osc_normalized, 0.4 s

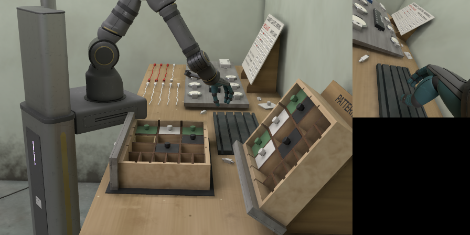R 424 -222 93, 14 0 -99, 99 -2 14, 30, tips 12 18 104, 17 60 105, 4 61 105. Base. Camera -740 -1425 593, 59 74 -32, 79 -62 1

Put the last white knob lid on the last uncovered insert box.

[0.478, 0.078, -0.022, -0.001, -0.042, -0.060, 0.26, 0.000, 0.000, 0.000, 0.000, 0.000, 0.000, 0.000, 0.000, 0.000, 0.000, 0.000, 0.000]
